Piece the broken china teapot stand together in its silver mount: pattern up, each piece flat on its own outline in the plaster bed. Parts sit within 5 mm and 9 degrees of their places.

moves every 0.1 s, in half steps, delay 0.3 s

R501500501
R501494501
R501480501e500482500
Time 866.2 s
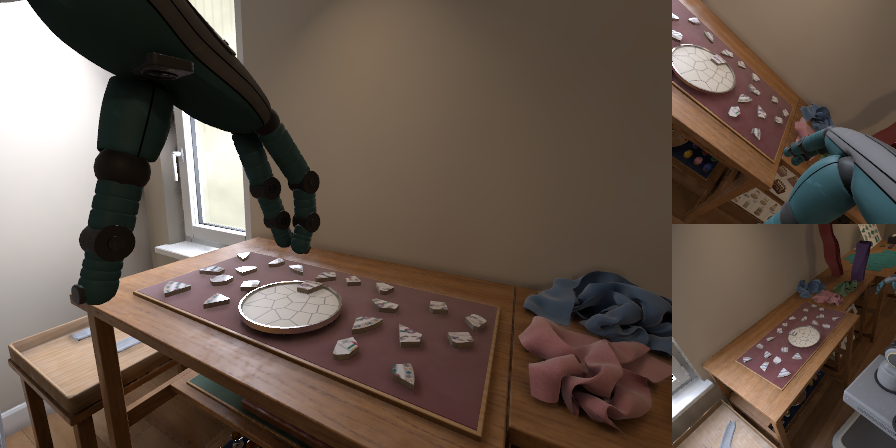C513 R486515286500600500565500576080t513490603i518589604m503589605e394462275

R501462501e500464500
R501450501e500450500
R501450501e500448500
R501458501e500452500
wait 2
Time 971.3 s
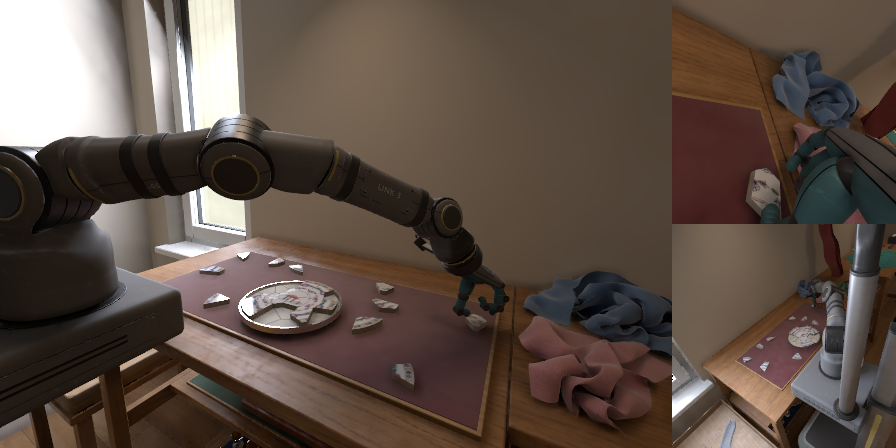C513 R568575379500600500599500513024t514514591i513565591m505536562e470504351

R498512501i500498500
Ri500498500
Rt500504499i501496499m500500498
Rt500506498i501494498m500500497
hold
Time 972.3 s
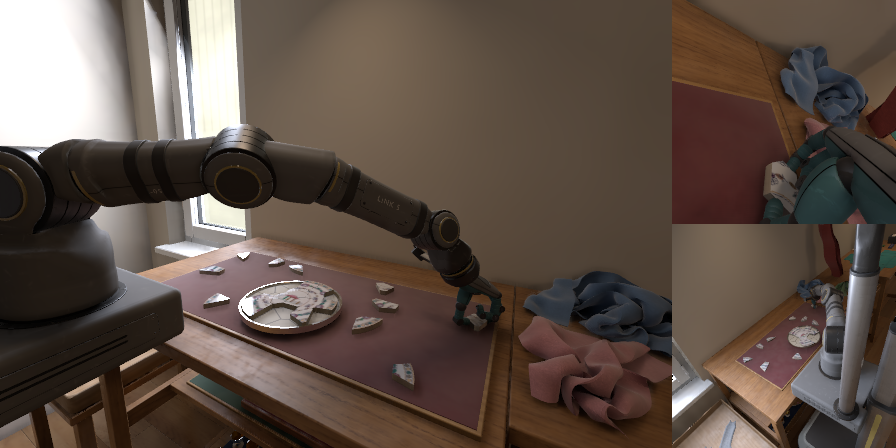C513 R567579380500600500599500513017t514519590i514560591m505537558e471507352

R499470498e496482491
R499470498e499486488
R500480500m500501498
R500486503
hold
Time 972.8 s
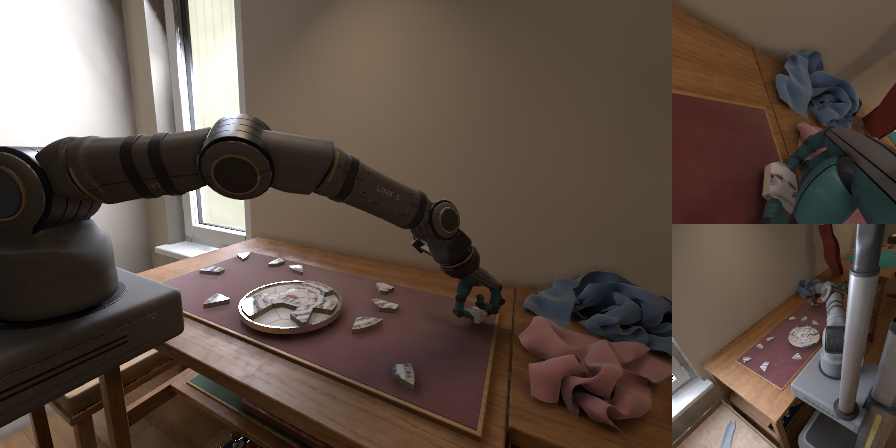C513 R567575380500600500599500513017t514519591i514560591m505537555e470504351

hold
hold
R473496507498484501500
R443492513498464504500
R402490520497442507500
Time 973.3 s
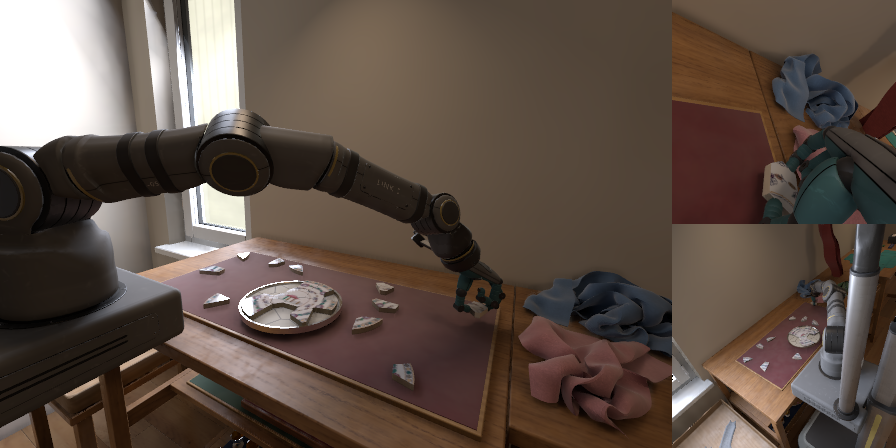C513 R567573380500600500599500513017t514519591i514560591m505538553e470503350

R375490527497426507500
R357490529497414507500
R355488530496410508500
R356486532496410508500e469500410
R358488534495410506500
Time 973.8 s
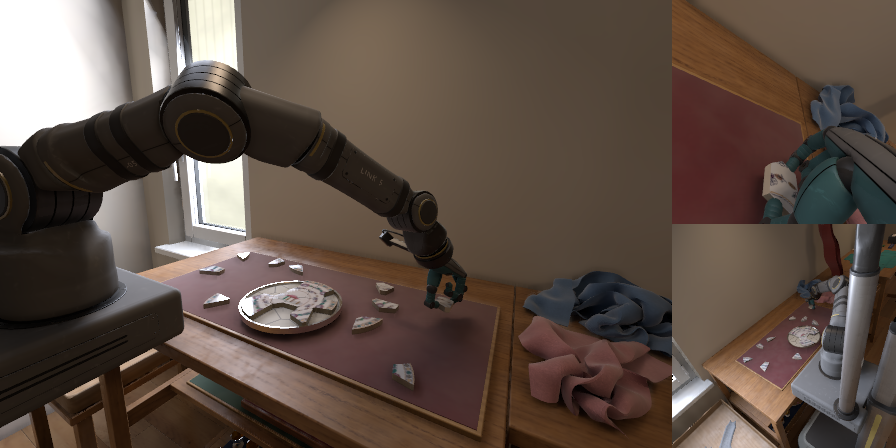C513 R550572383497600498588504547017t513519591i514560591m505538553e466492340

R358490534493410505500
R358494534493410505500
R355496533493410505500
R352500533492410503500e492516474
R351500531491410501500
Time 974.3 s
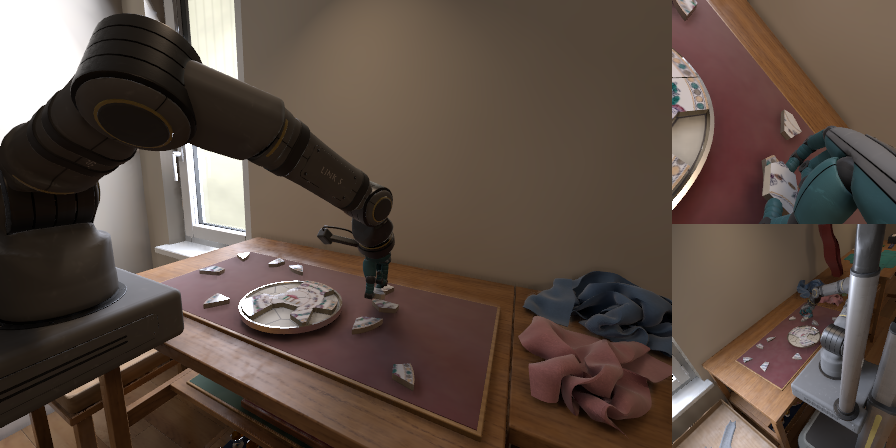C513 R515569391498599490532510594017t513519591i514560591m505538553e458489320

R354502531491410501500
R364502529493418500500
R380502530493426500500
R408504522494444499500
R437508517497460500500
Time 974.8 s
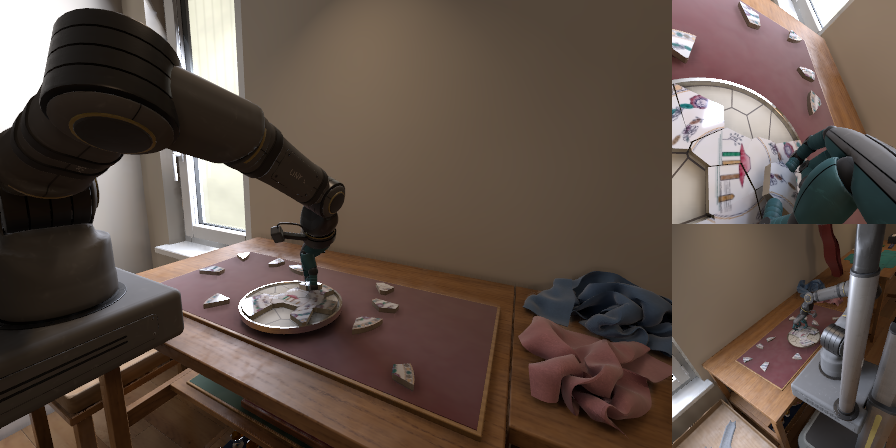C513 R486569397506599485472516595017t513519591i514560591m505538553e457490317

R465506510498478501500
hold
hold
hold
hold
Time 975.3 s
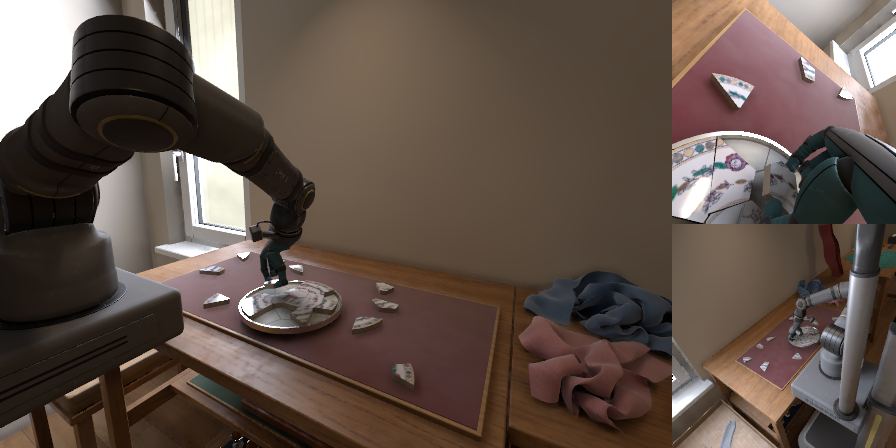C513 R470571401512598485442520579017t513519591i514560591m505538553e458490320

R501514502t501506498
R501524502503502500500e506518498
R503524498
R505514494
R505506494
R505502497t501505499i500495499
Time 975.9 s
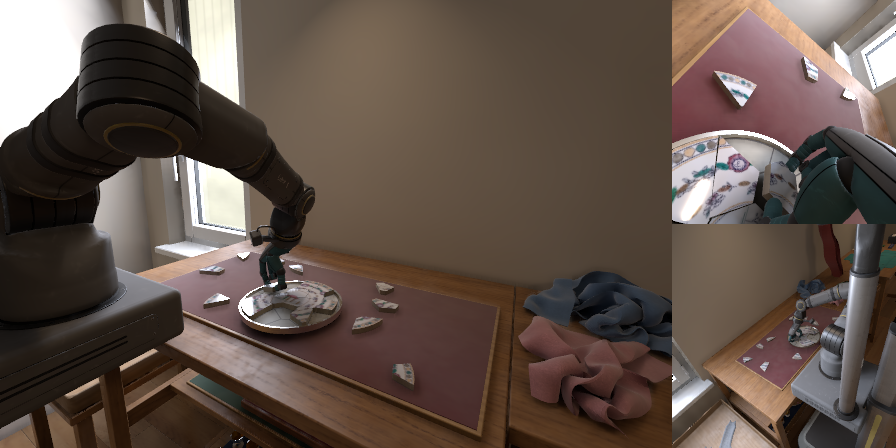C513 R470574401512598486442518579017t514519590i514560591m505538553e460492320

R503498498t500502500i500498500
Rt500499500i500501500
R502498499t499498500
Rt499498500i500502500
Rt500497500i500502500
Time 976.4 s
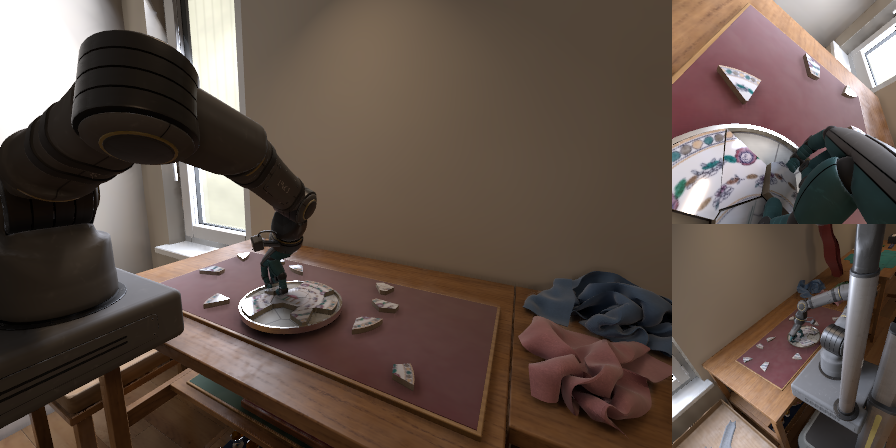C513 R470574400512598486442518580018t514518591i514561592m505538553e459493319

Rt500497500i500503500
Rm500499503
R501496502m500499506
R500480503i499501500m500499506
R497466507t500502500i499498500m500500507
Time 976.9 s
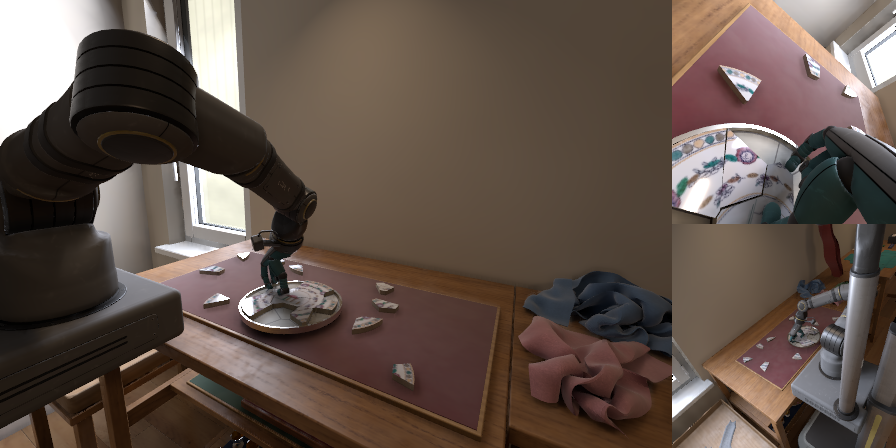C513 R471574400512598486442518580023t513515591i514564592m505538553e459492319

R492468527501494502500i500497499m500500504
R489480554504490502500
R484492589506482505500
R481500616507478507500t500503499i500497499m500500499
R478506633509476509500t500499500i500500501m500500501e550552607
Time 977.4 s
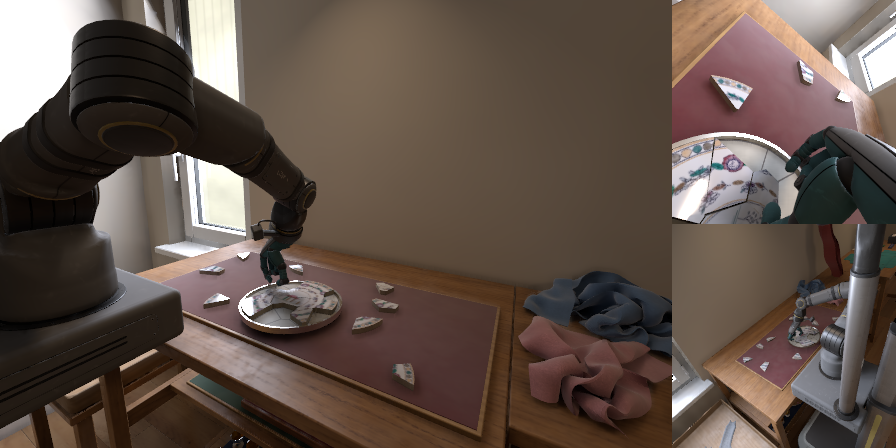C513 R469569404511599487440517578021t513516591i514562591m505536562e460491322

R476508641510476510500t500501500i500498500m500501500
R476510641510476510500t500499501i500502501m500500501
R477510638510476510500
R479512627509476509500
R480514611507480507500
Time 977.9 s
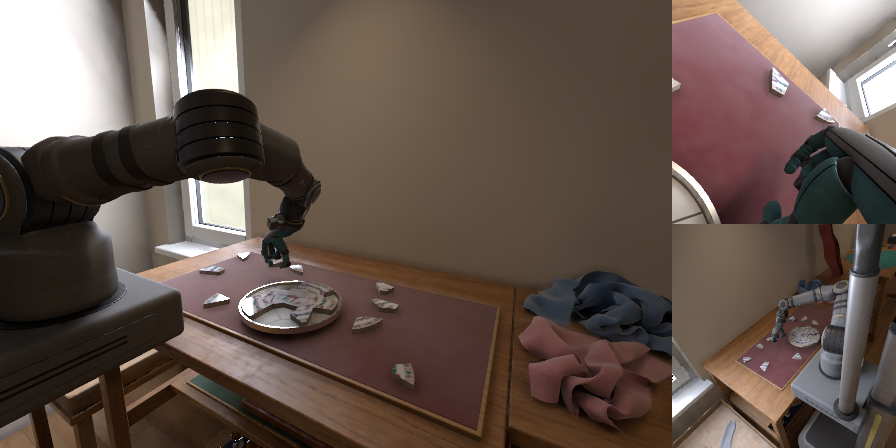C513 R465570432506600494426508567019t513517591i514560591m505537562e470501345

R485516584506484505500
R491514557505490504500
R497508531
hold
hold
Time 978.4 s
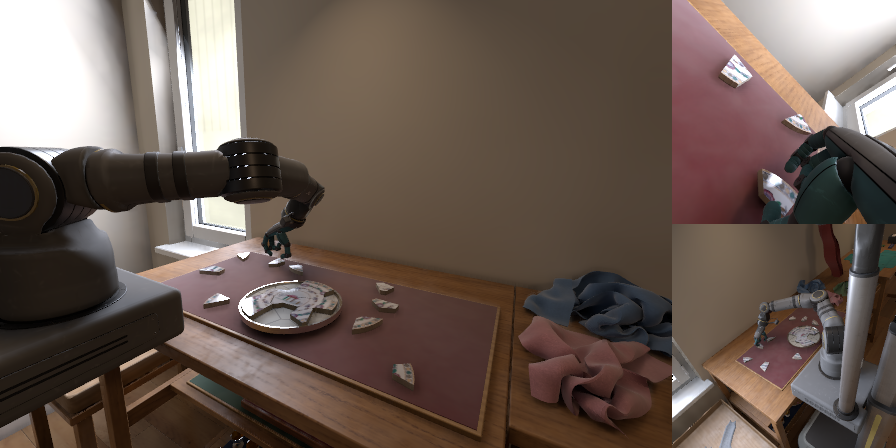C513 R461573454501600499417501556020t513516591i514562592m505536563e469509366

R500500500500500500500
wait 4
R502498499
hold
hold
R500498500
hold
R500498500
hold
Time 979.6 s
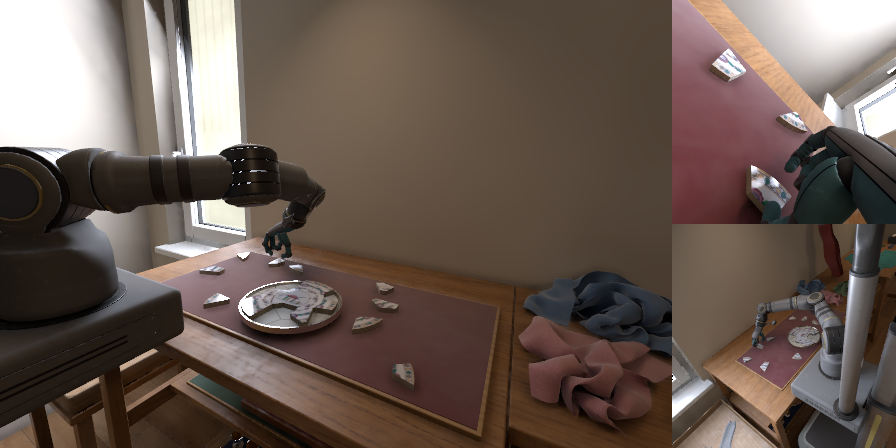C513 R461573457500600500416500555020t513516591i514562592m505536563e468511370

R500506500
R500518503
R498526504500502500500
R498526504
R500520503t500502499i500498499
R501514502t500504499i500496499m500500499
Rt500501500i500499500m500501500
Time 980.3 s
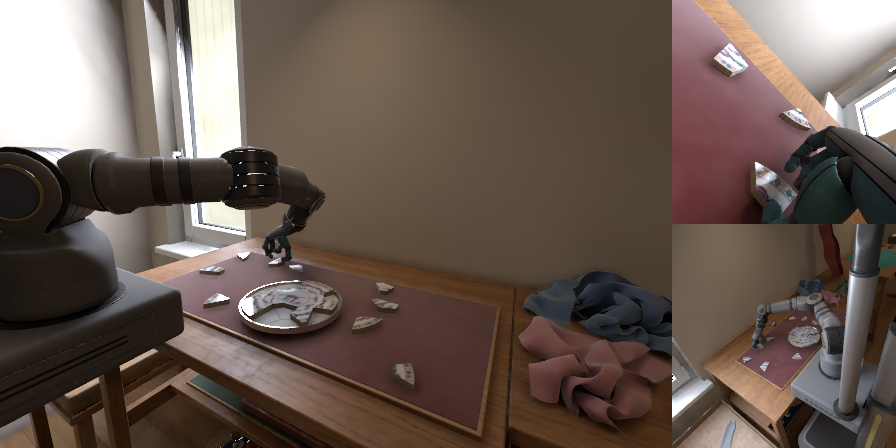C513 R461577457500600500417500555020t513516591i514562592m505536563e468512371

R502504499t500503499i500498499m500500499
Rt501505499i501496499m500500497
hold
Rt501505499i501496499m500500497
R500496500m500500497
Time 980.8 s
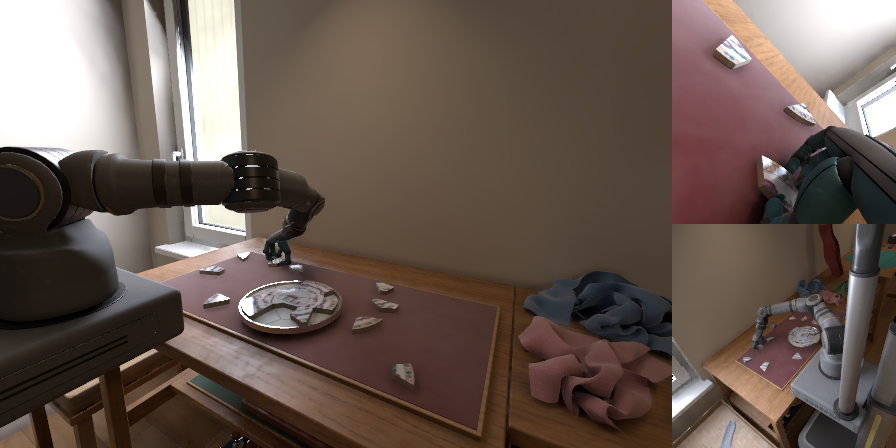C513 R461579458500600500417500556016t513520590i514559591m505537562e468514371

R500490500t500505499i500495499
R500484500i500494499m500500497
R502476499t500505498
R502472499t500506498i501493498m500500498e501490494
R502470499m500500498e501490494
